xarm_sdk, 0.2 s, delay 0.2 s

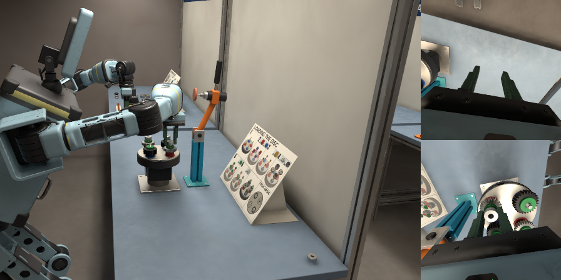R 556 -31 213, 0 0 -100, -100 10 0, 29. L 445 327 254, 0 -1 -100, 13 99 -1, 48. Base. Camera 119 -1413 719, 39 86 -32, 92 -39 6
right.set_servo_cartesian([556.4, -31.3, 213.1, -179.7, 0.0, -95.6])
right.set_gripper_position(222)
left.set_servo_cartesian([445.2, 326.9, 253.9, -179.6, 0.3, 172.6])
left.set_gripper_position(374)
base.move(0.0, 0.0, 0.0)

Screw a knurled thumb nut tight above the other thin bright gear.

right.set_servo_cartesian([555.5, -30.7, 214.1, -179.8, 0.0, -97.5])
right.set_gripper_position(330)
left.set_servo_cartesian([444.8, 326.8, 254.2, -179.6, 0.3, 172.6])
